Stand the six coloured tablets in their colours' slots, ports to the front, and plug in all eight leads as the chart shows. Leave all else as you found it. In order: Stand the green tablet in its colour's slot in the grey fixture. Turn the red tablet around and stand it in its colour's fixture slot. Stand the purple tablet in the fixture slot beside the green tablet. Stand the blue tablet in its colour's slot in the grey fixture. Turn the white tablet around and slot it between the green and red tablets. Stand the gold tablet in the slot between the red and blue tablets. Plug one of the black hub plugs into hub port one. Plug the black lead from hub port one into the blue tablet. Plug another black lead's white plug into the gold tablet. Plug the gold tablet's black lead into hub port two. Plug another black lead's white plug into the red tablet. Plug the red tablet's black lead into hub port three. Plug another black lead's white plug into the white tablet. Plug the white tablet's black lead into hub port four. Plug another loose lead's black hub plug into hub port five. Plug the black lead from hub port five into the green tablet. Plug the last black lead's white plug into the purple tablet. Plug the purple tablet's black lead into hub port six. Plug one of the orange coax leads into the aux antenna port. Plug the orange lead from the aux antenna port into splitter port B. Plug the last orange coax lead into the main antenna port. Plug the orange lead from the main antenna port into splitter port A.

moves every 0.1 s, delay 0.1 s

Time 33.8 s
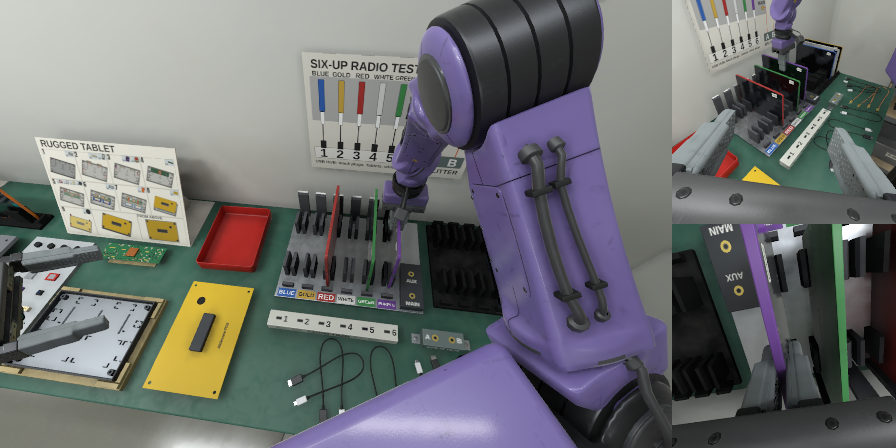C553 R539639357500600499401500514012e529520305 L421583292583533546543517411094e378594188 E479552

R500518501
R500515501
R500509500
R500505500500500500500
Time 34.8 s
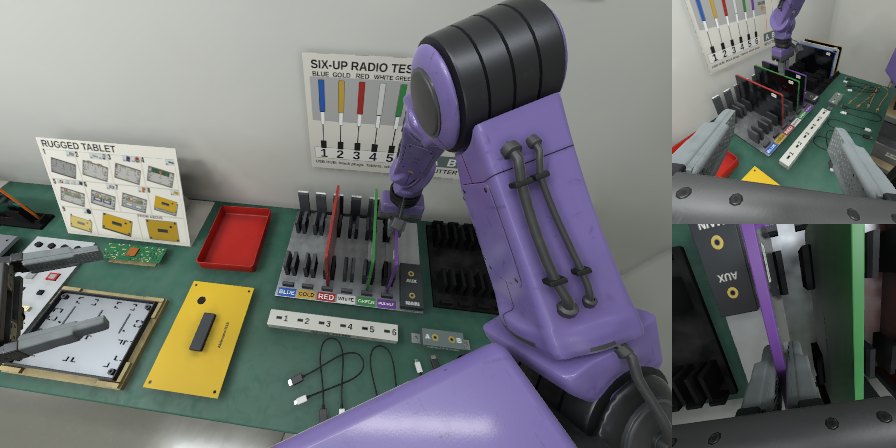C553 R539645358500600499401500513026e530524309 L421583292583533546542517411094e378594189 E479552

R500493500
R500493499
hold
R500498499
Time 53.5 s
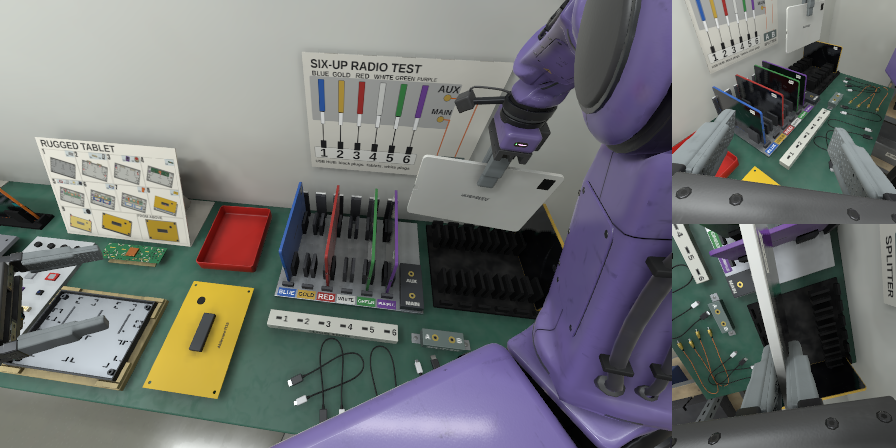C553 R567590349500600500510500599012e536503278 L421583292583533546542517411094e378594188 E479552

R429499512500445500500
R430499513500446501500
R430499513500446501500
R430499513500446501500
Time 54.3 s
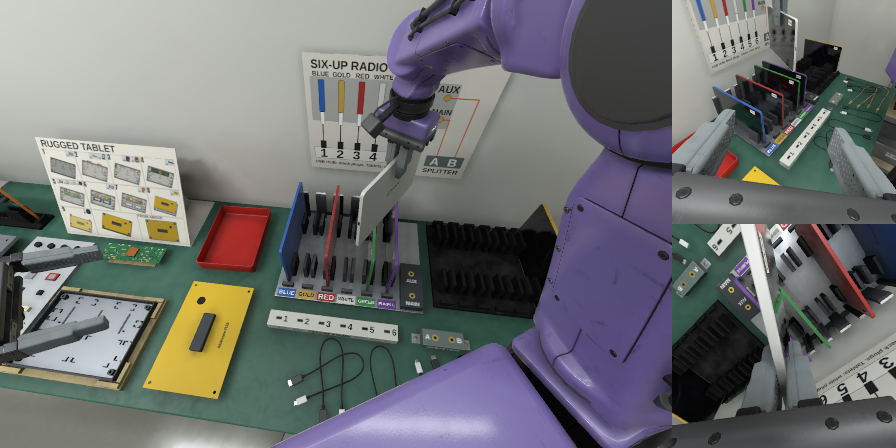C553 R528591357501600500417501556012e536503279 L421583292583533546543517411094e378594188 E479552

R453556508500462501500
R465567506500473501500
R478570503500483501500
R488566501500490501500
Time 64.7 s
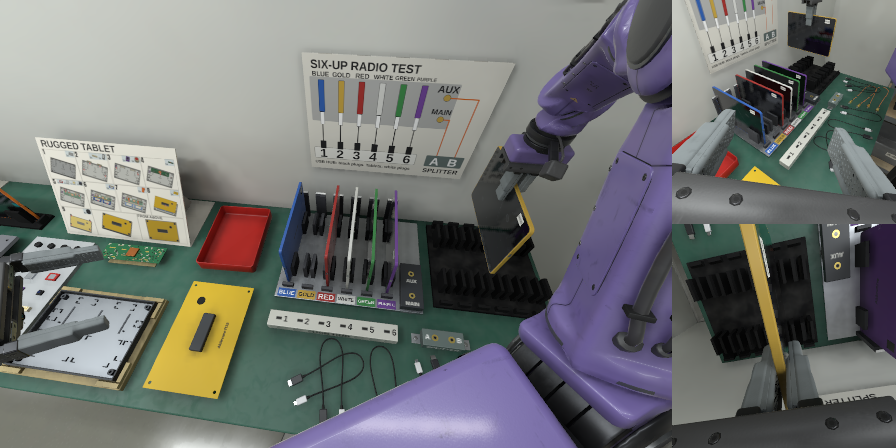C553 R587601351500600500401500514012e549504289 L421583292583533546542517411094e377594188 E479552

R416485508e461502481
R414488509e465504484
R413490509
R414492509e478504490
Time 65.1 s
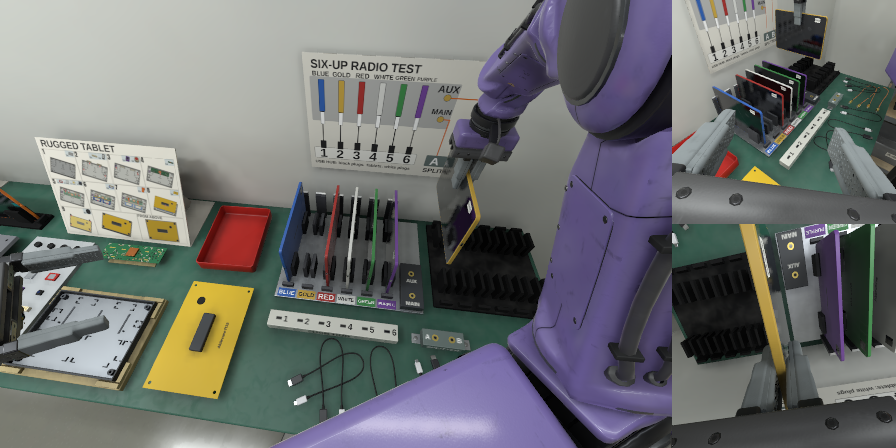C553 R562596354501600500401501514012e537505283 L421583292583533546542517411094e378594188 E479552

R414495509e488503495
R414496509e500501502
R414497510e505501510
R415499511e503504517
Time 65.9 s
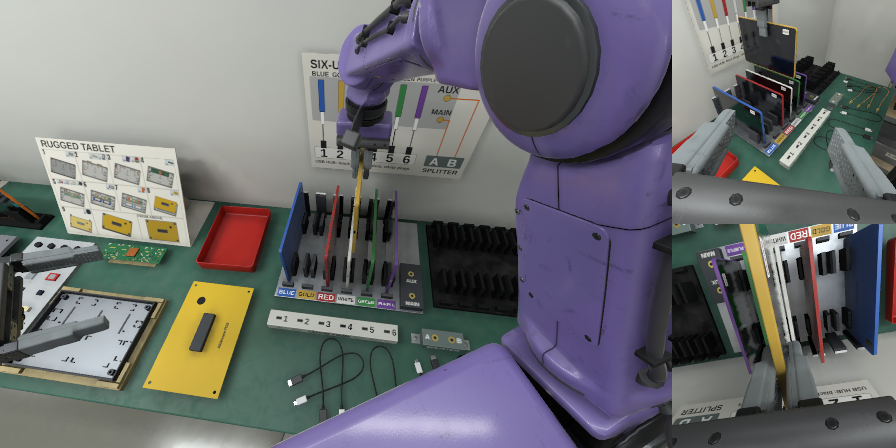C553 R511596361501600500401501513012e530508287 L421583292583533546543517411094e378594188 E479552

R433547506e481531536
R451558504e484532535
R467561502e488531532
R482554501e492525526
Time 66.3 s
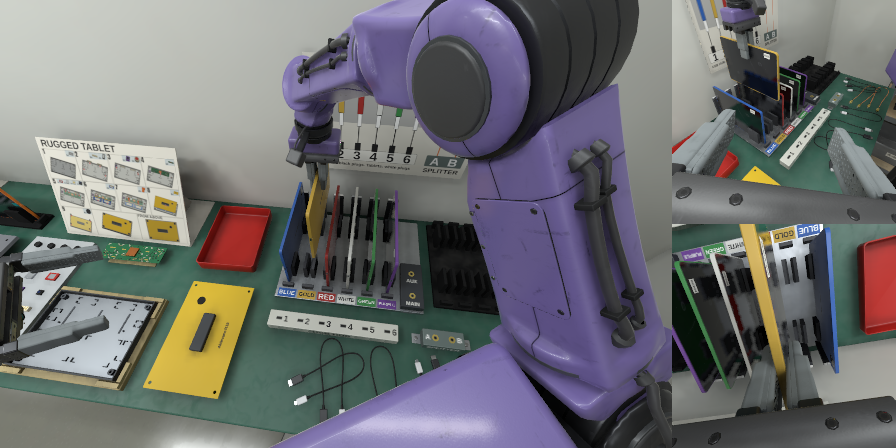C553 R490608363501600500401501513012e525516297 L421583292583533546543517411094e378594188 E479552

R491542499
R497526500
hold
hold
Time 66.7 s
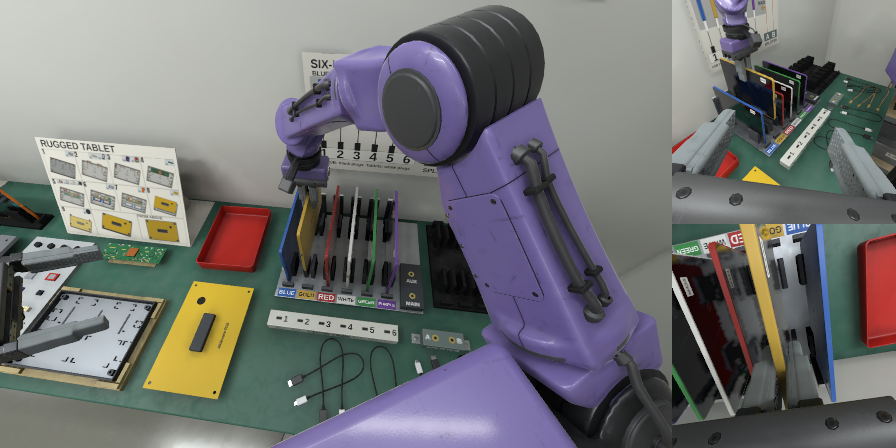C553 R485624364500600500401500513012e523523304 L421583292583533546543517411094e378594188 E479552

hold
R500499499
hold
hold
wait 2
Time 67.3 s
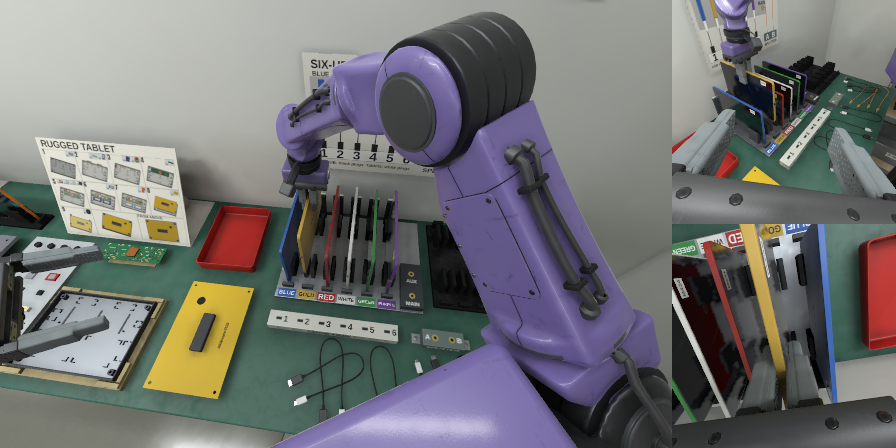C553 R485625364500600500401500513012e523524304 L421584292583533546542517411094e378594188 E479552

R500497499
hold
hold
R500498499
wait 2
R501506501
R501514503
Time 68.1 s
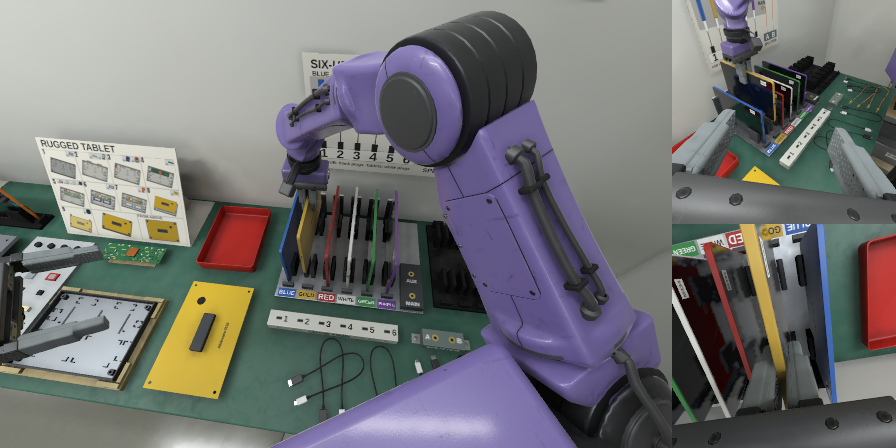C553 R485625364500600500401500513012e523524304 L421584292583533546542517411094e378594188 E479552

R502525504
R502532504
R502535503
R501533502
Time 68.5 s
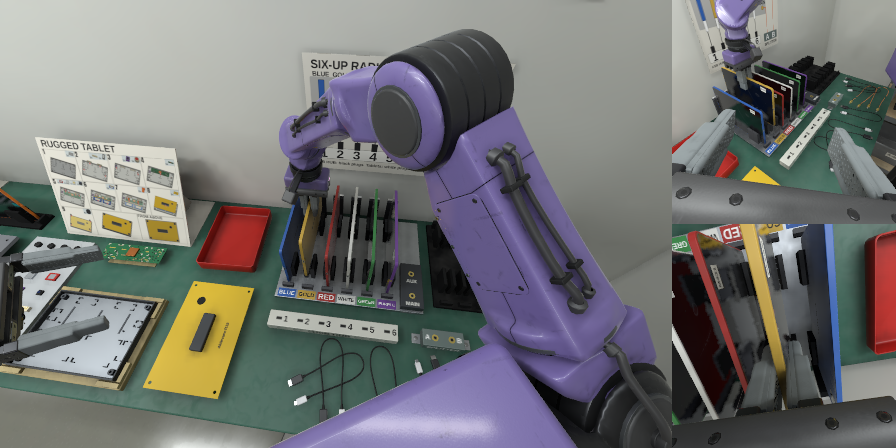C553 R485634365500600500401500513012e521529308 L421584292583533546543517411094e378594188 E479552

R501527501
R501522501
R501518500
R501514500
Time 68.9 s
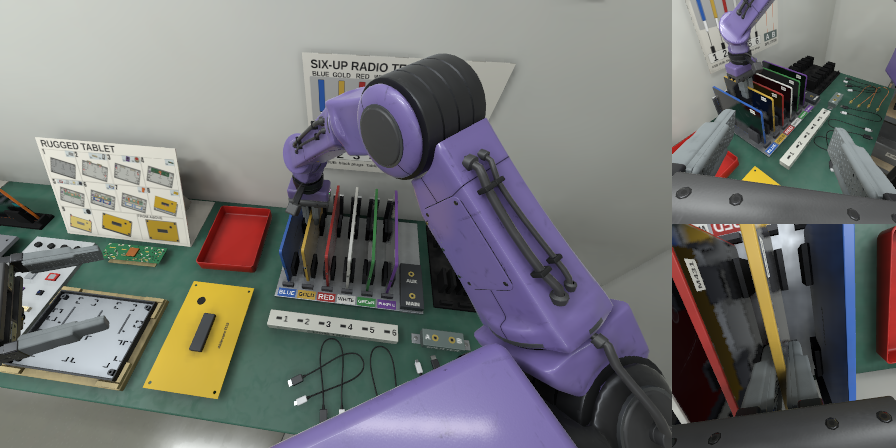C553 R485642366500600500401500513012e520534311 L421584292583533546543517411094e378594188 E479552

R500509500
R500504500
hold
hold
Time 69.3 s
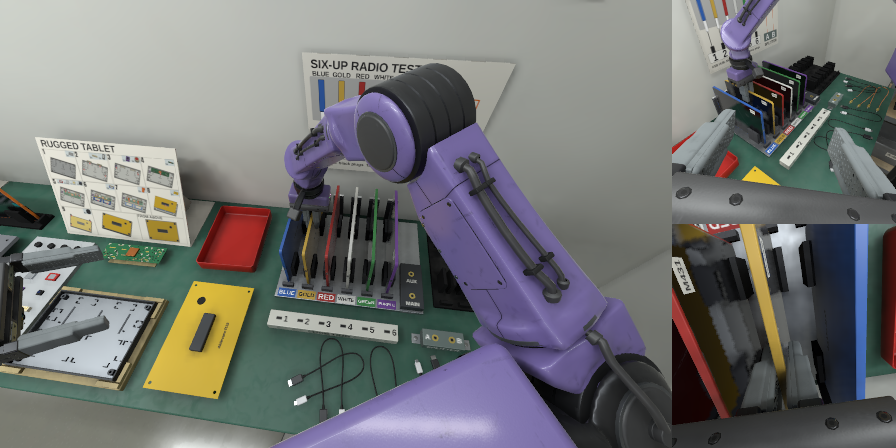C553 R485645365500600500401500513012e519535311 L421584292583533546543517411094e378594188 E479552

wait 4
R501498501
hold
hold
R500499500500500500516
R500497500500500500522
R500495499
R500490500
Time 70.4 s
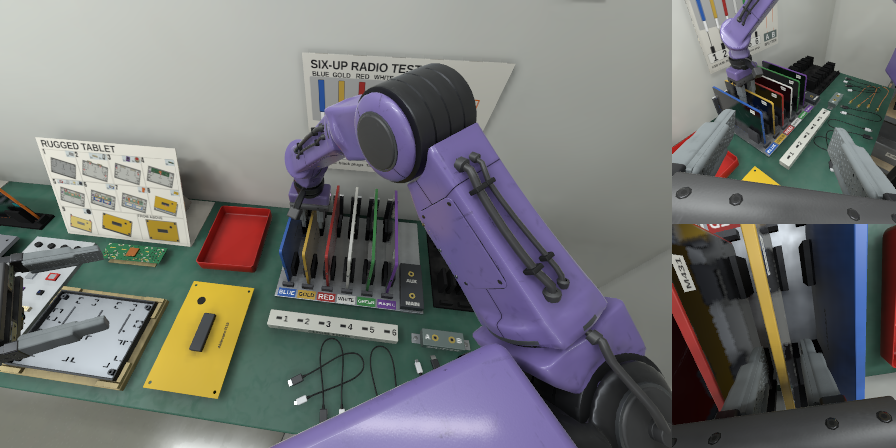C553 R485645366500600500401500513034e519535312 L421584292583533546542517411094e378594188 E479552

R500479500
R500466500
R501453500
R501446499
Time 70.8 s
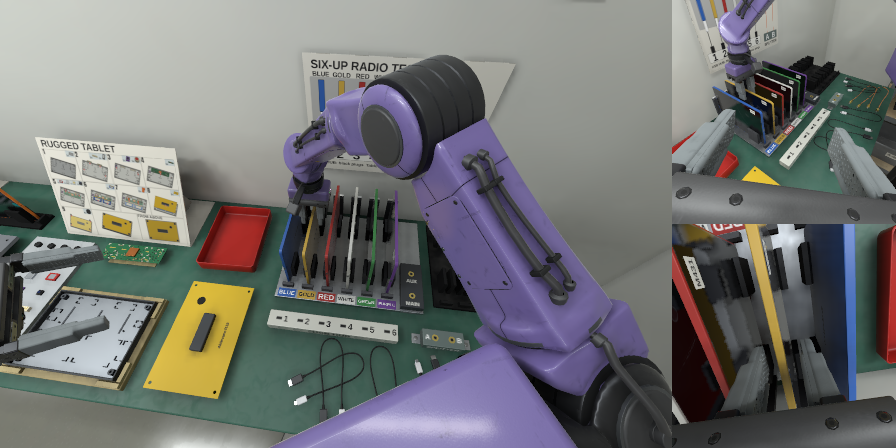C553 R485638366500600500401500513034e521530309 L421584292583533546542517411094e378594188 E479552

R501449499
R500457499
R500472500
hold
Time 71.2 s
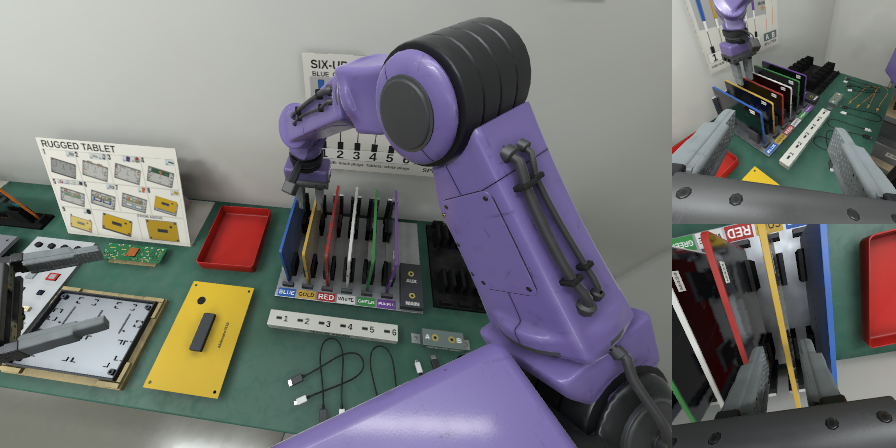C553 R485624366500600500401500513034e523525306 L421584292583533546542517411094e378594189 E479552

hold
hold
hold
R500499490498493503500 L500501497500504501500e496490501
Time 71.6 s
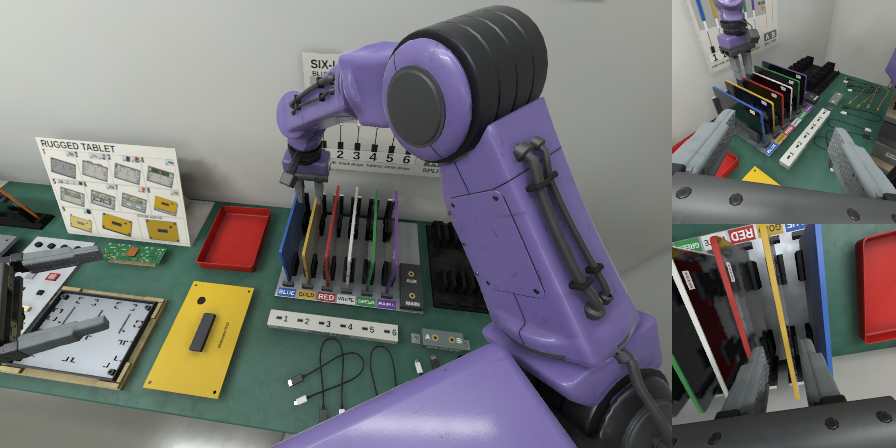C553 R485620366500600500401500513034e524523304 L421584292583533546542517411094e378594188 E479552

R500499479497484507500 L499502494499508503500e492478502
R499499465495474512500 L499504491498514506500e487464507
R499500454495466516500 L499505488498519508500e485454512
R498503446495461519500 L498505486497523509500e485450516
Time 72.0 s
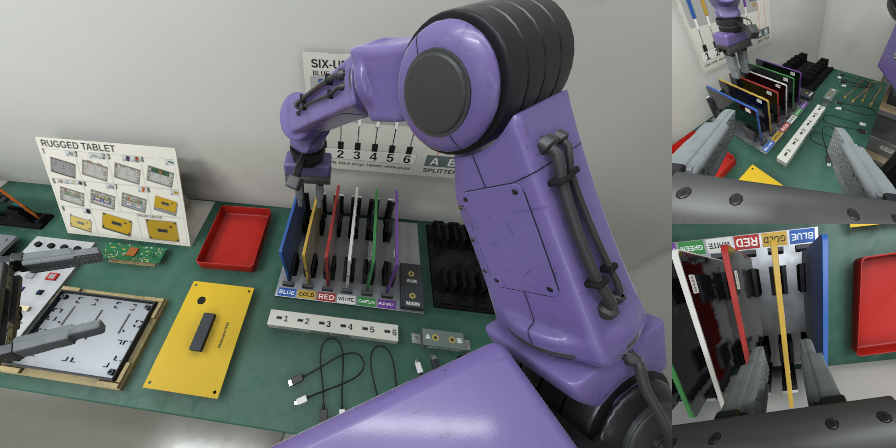C553 R485620359493600496400493497034e532519304 L421584290585536538534517408094e375585190 E479552

R497507441497458520503 L498505484497525509500e487451520
R496514438499457521500 L497505486497523509500
R496520435502456522491 L497505488498520507500
R497526432505456523500 L497504491499515506500
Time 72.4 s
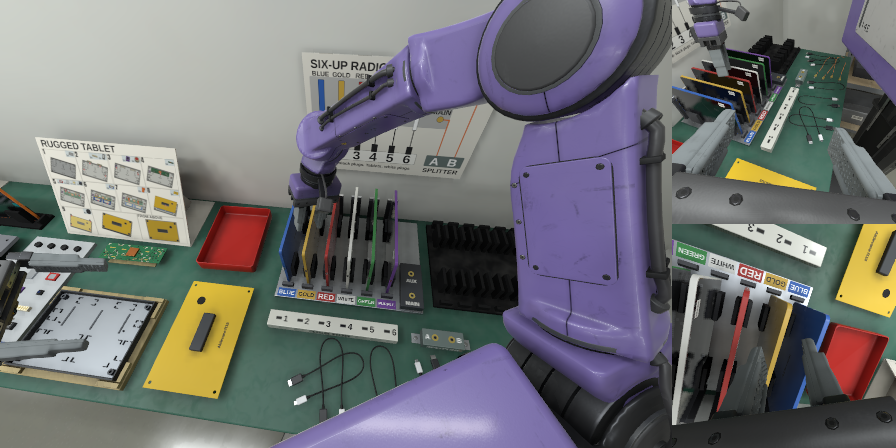C553 R484623342476596486415473456036e547516307 L420586286588546515508516402094e371572195 E479552

R498529430508457523500 L498502493499510504500
R499532428512457522500 L499501496499506503500
R500534427515458521500
R500538426517458519500
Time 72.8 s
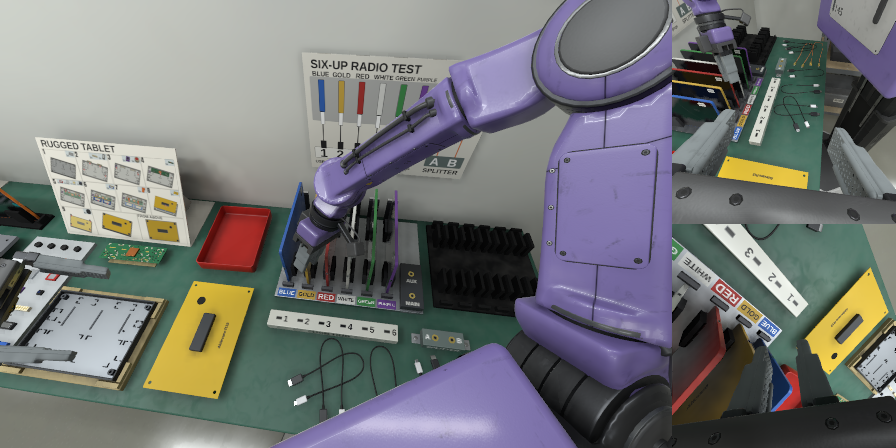C553 R484631323463591481446462424027e556520312 L419587284587549506497516401094e371568198 E479552

R500542427519458517500
R501548431520460515500
R501552434520461513500
R502554440519464511500
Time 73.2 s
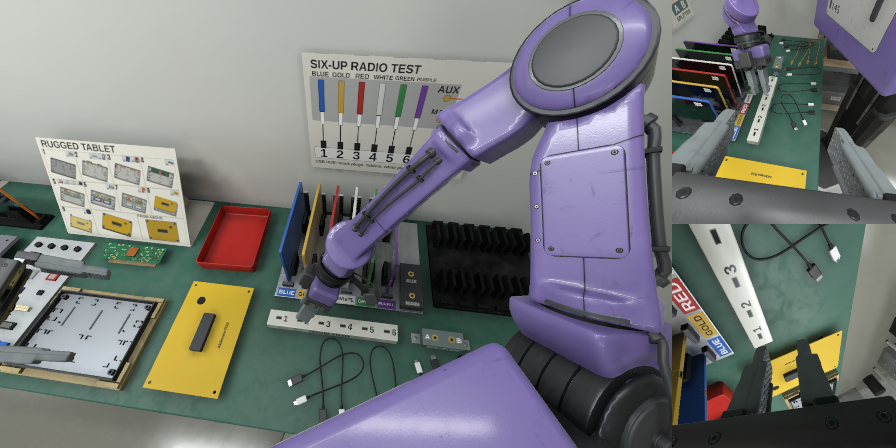C553 R483644302456587480492474404027e554526317 L419587284586550504496515401094e370567198 E479552

R502552446517468509500
R502545457514474506500
R502535468511481504500
R502522481507488503500 L500500499
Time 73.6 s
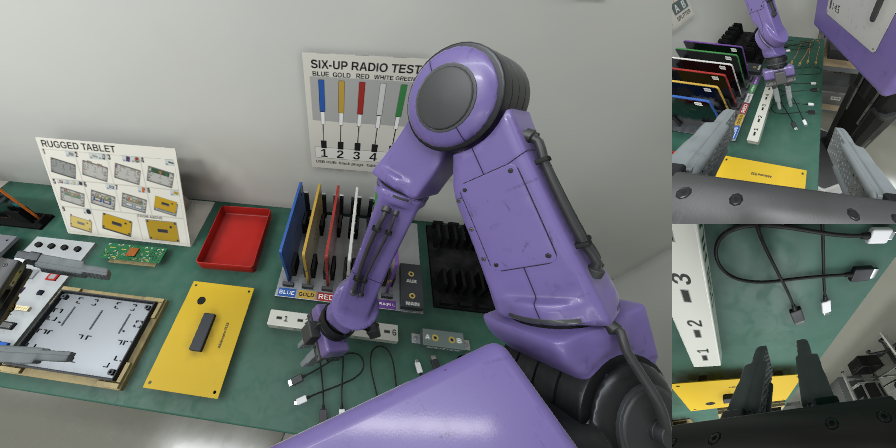C553 R484660284454586480528493404027e531534317 L419587284586550504496515401094e371567198 E479552

hold
hold
R501502499
hold
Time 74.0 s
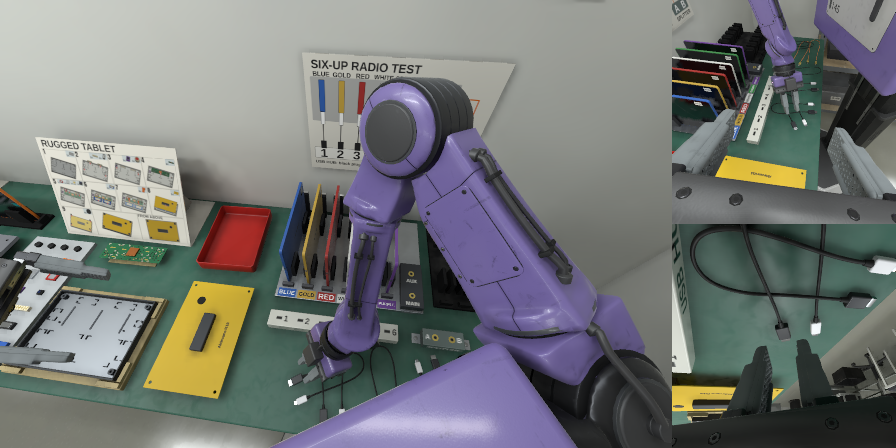C553 R484665280454586480538500408027e521538315 L419587284587550504496515401094e371567198 E479552

hold
L500500500
B500500494
B500500484
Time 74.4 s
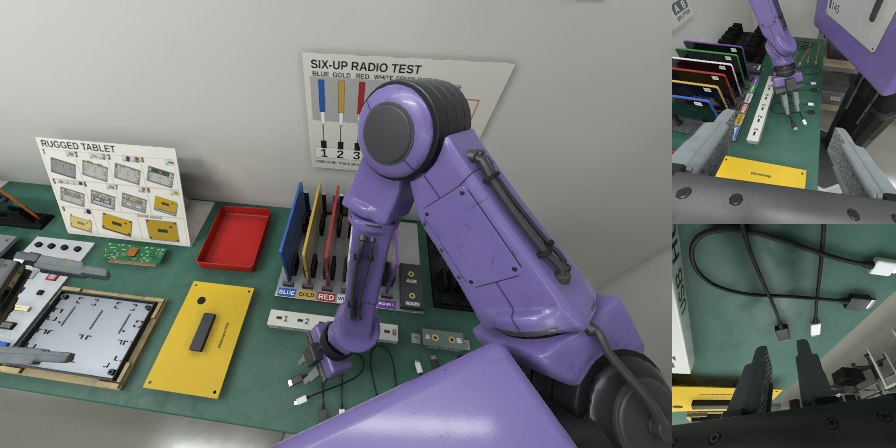C553 R484665279454586480538500408027e521538314 L419587284587550504496515401094e371567199 E479552

B500500471
B500500459
L502500502 B500500448
B500500439
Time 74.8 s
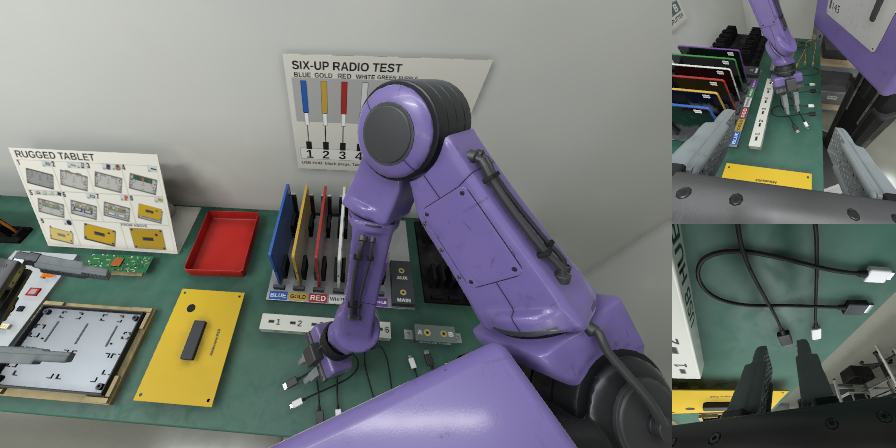C553 R484665280454586480538500408027e521538315 L419587284587550504496515401094e371567198 E479552

B499500432
R501499500 B499500425
B499500420
B500500417
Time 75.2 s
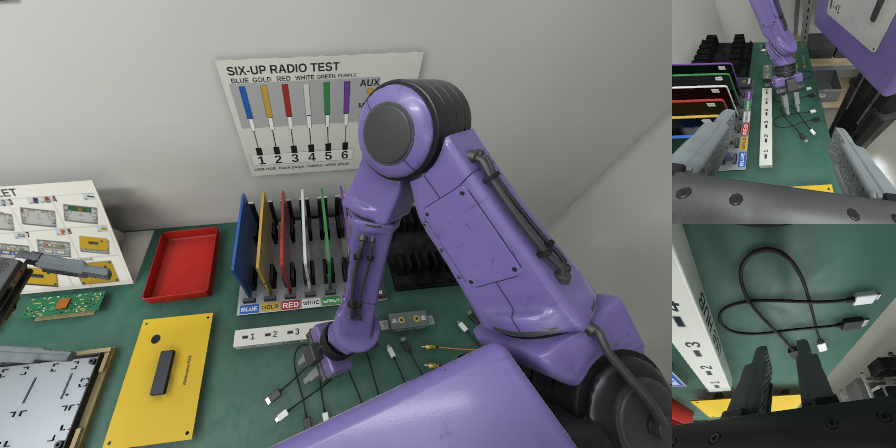C553 R484665279454586480538500408027e521538314 L420587284587550504496515401094e371567198 E479552

R501500501 L501500501 B499500417
B499500418
B499500421
B499500426
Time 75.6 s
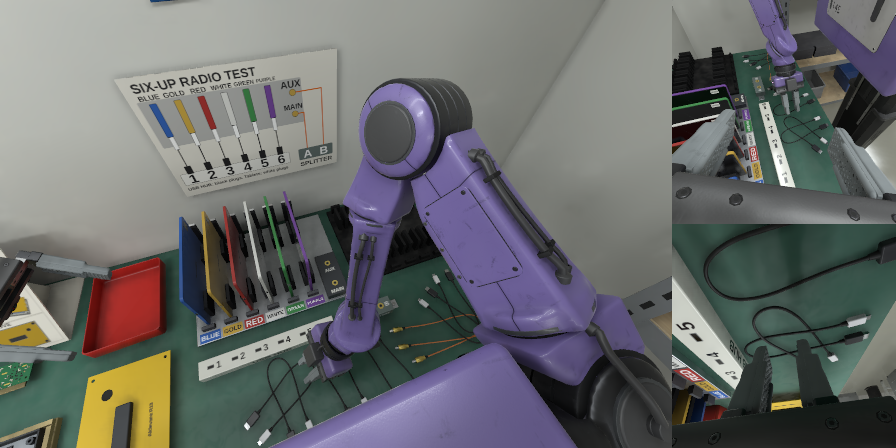C553 R485665279454586480538500408027e521538314 L420587284587550504496515401094e371566198 E479552

B499500433
B499500441
B499500450
B499500462
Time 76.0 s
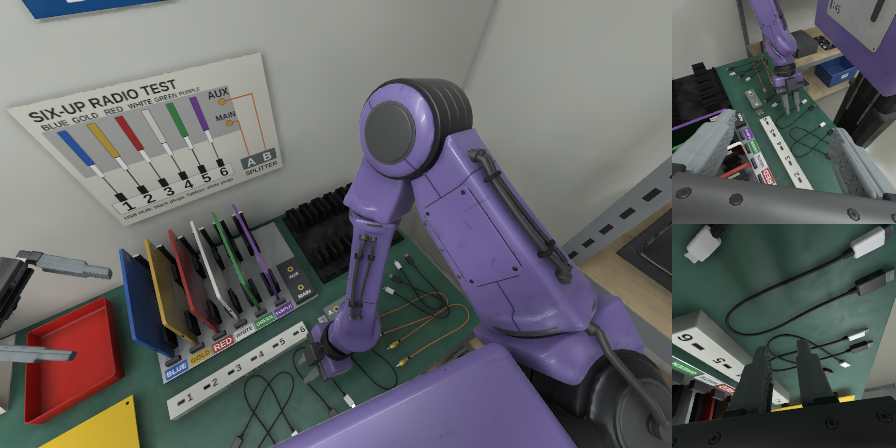C553 R484665280454586480538500408027e521538314 L420587284587550504496515401094e370566198 E479552

L499499498 B499499473
R499500499 B500499485
B497499495
L499500499 B489499500
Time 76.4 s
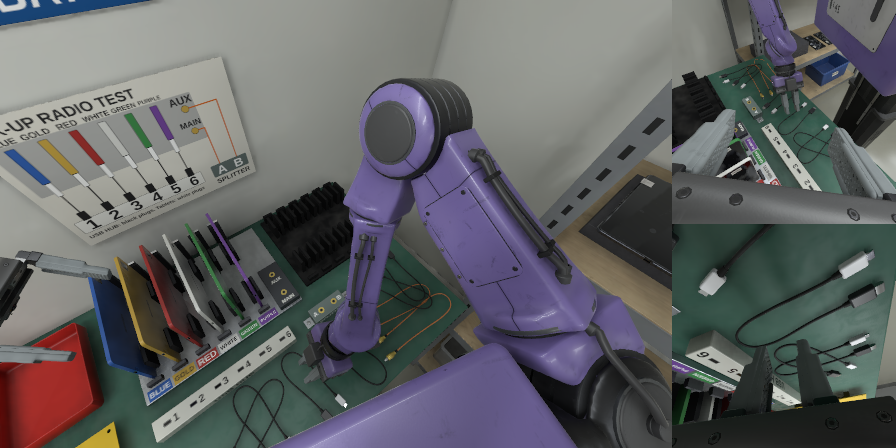C553 R484665280454586480538500408027e520538314 L419587284586550504496515401094e370567198 E479552

B477499500
R501499497501500500500 B465500495
B455500490
R502499497 B446501490
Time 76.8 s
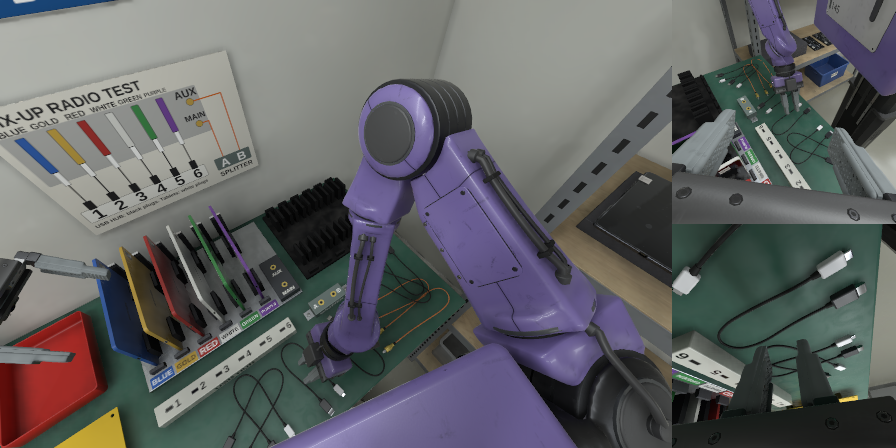C553 R485666279454587480538499408027e522538311 L419587284587550504496515401094e372567195 E479552

B439501491
B433501491
B431502493
B430502493
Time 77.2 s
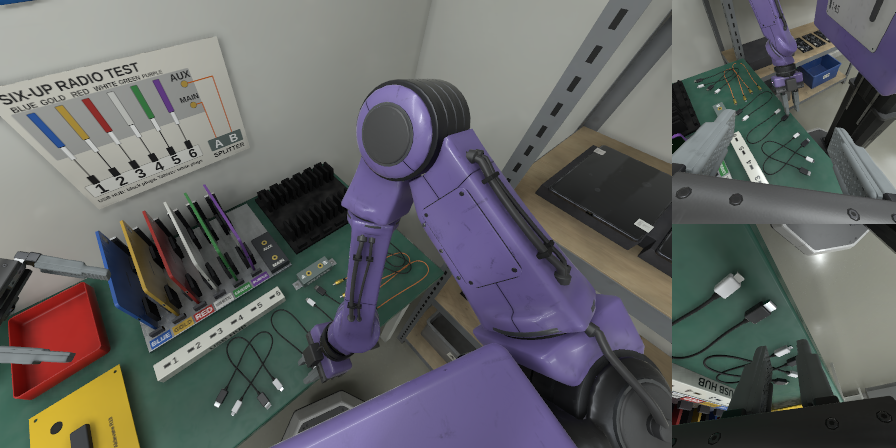C553 R484666279454586481538500408027e520538313 L419587284587550504496515401094e371567198 E479552

B432502495
B436502497
R500500501 B442502498
B450502500
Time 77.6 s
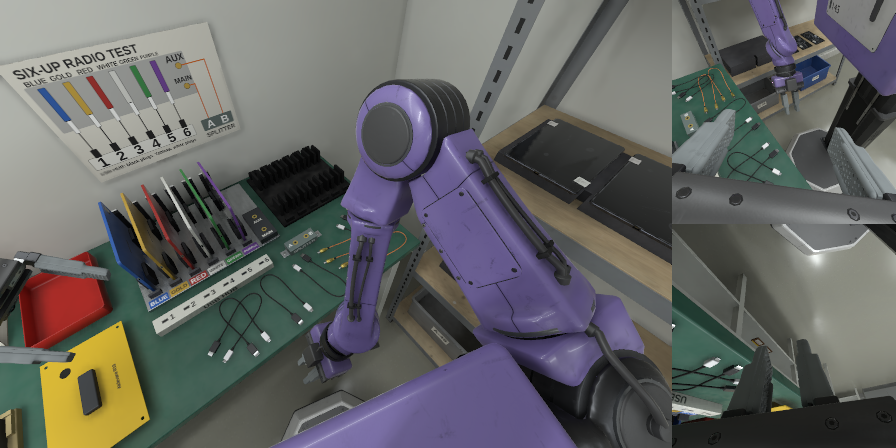C552 R484665280454587481538500408027e520538315 L419587284586550504496515401094e370567199 E479552

B460502501
B472501502
B484501504
B494501505
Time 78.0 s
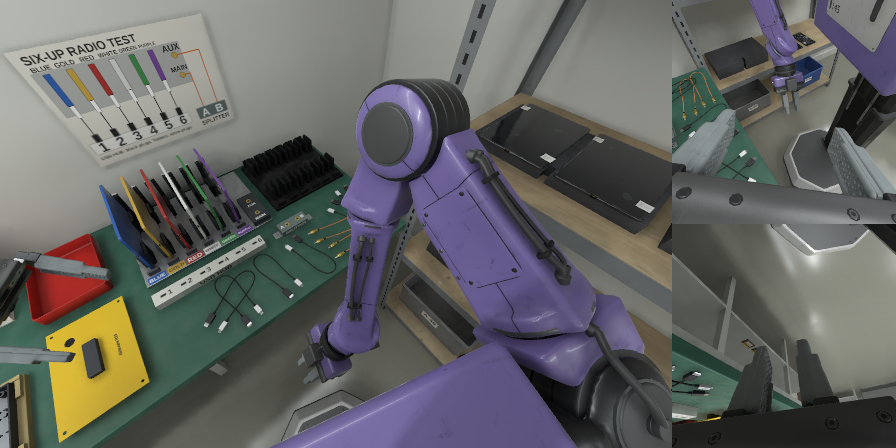C552 R484665280454587481538501408027e520538315 L419587284586550504496516401094e370567199 E479552

B500501510
B501501520
B500501532
L500499497 B500501543
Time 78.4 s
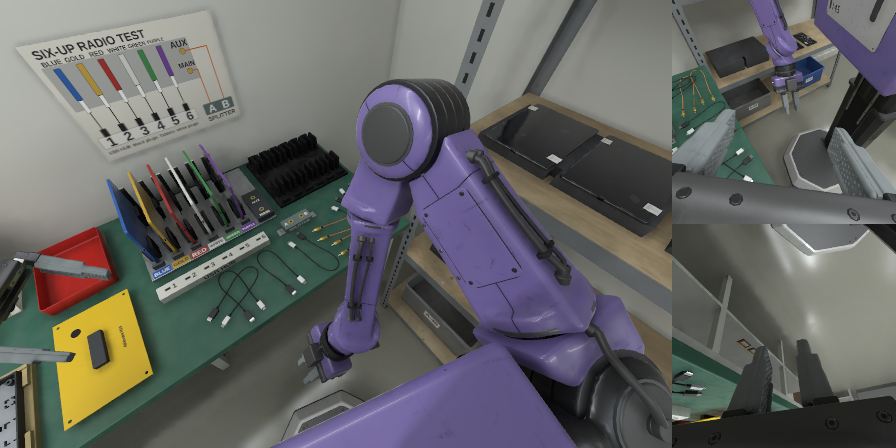C553 R484665279454586481538500408027e520538313 L419587284587550504496515401094e371567197 E479552

B500501554
R499500499 L499500498 B500501562
B500501569
B500501575
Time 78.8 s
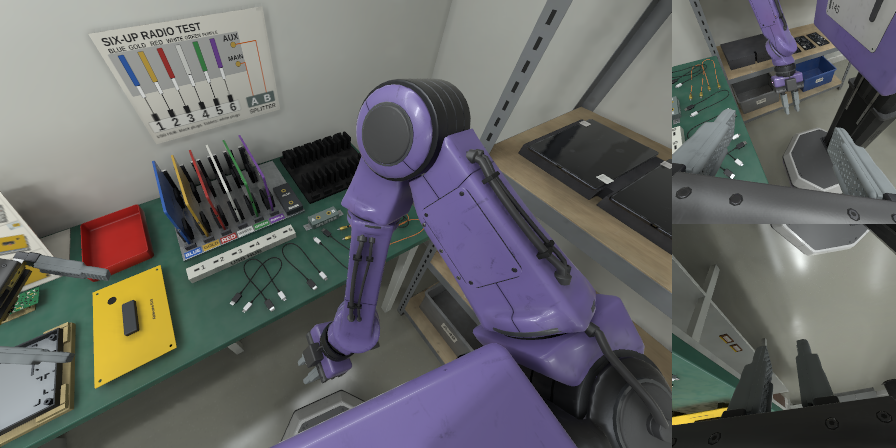C553 R484665279454587481538500408027e520538314 L419587284587550504496515401094e371567198 E479552

B500501580
B500501583
B500501584
B500501583
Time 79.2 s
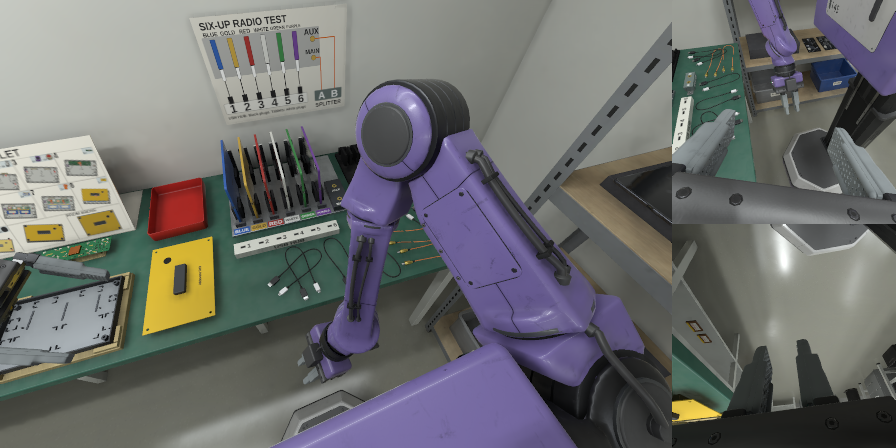C553 R484665279454587481538500408027e520538314 L419587283587550504496515401094e371568198 E479552

L500500500 B500501580
B499501576
B499501571
B499502564
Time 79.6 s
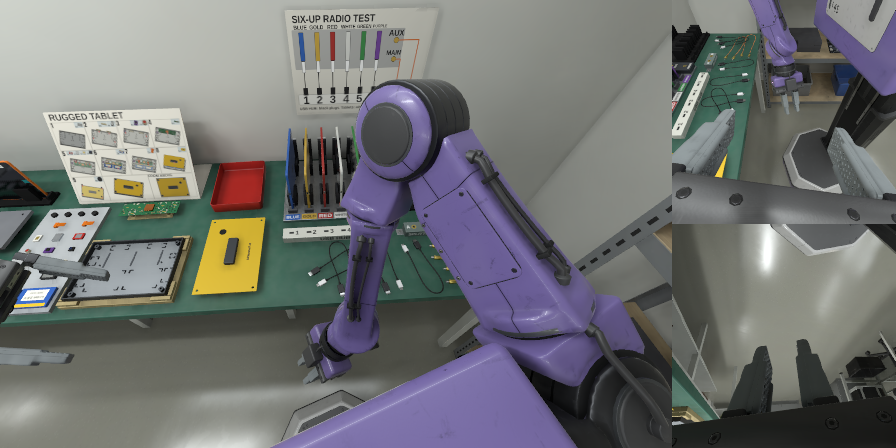C553 R484665279454587481538500408027e520538314 L419587283587550504496515401094e371568198 E479552

L501499500 B500502556
B500502545
B499502535
R501500501 B499502523
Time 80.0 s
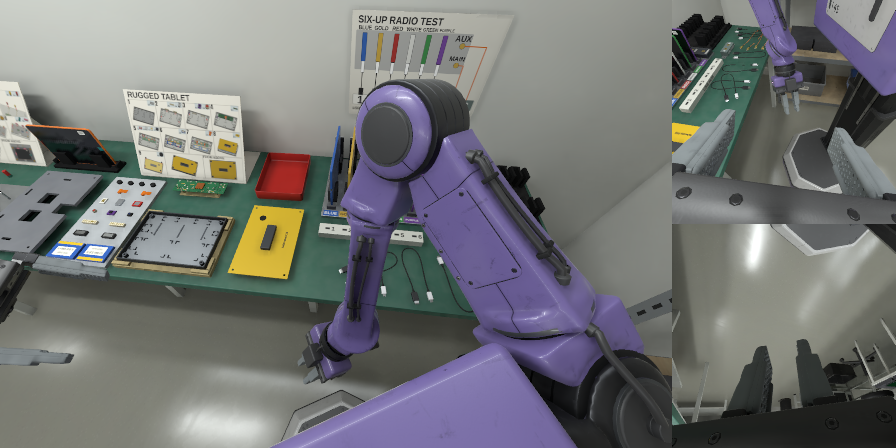C553 R484665279454587481538500408027e520538314 L419587284587550504496515401094e371568198 E479552

L502500501 B499502512
L502500501
hold
hold
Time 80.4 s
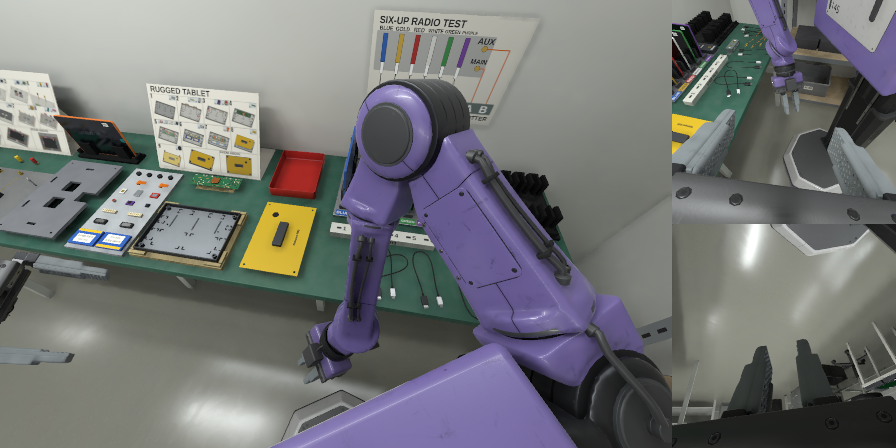C553 R484665280454587481538500408027e520538314 L419587284587550504496515401094e371567198 E479552

hold
hold
B500500500
E488497
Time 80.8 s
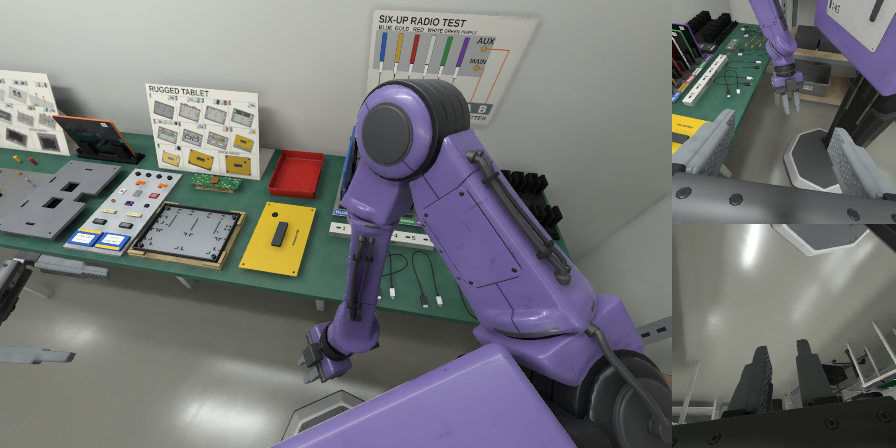C553 R484665279454587481538500408027e520538314 L419587284587550504496515401094e371567198 E479552

E463491
E434483
E419480
E428482
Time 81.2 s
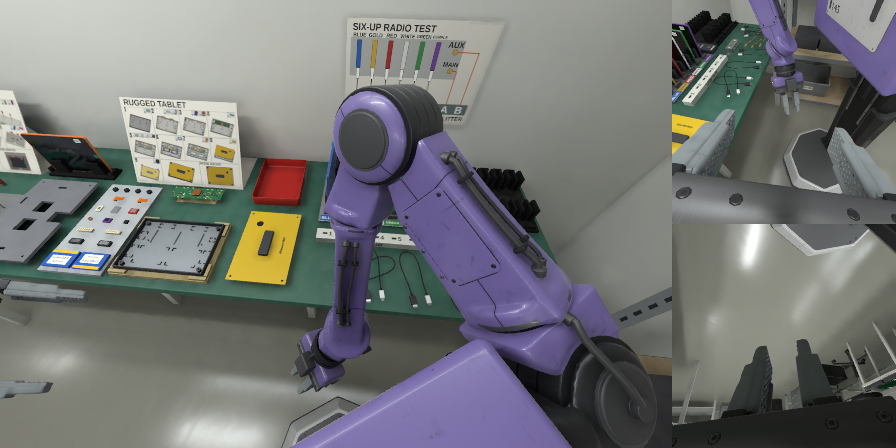C551 R479666277456587476548500413027e511539315 L414587274586550514507515401094e375568183 E472551

E453488
hold
hold
hold
